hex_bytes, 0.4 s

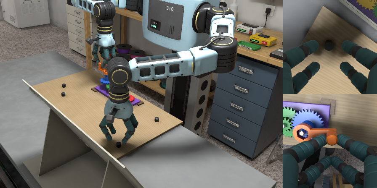R -136 486 1135, -1 100 -1, -74 -1 67, 9, tips 19 -10 131, 19 15 131, -19 7 131, -19 -4 131. L -47 556 726, 0 100 0, -97 0 25, 31, tips 18 24 131, 19 -24 131, -19 -23 131, -19 24 132. Base. Camera 608, 2 49 87, 100 -4 0

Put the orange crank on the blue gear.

806801810800800800FFF800800800800800800800800800800800800800800800800800800B75800800800800800800800800800800800800800800800
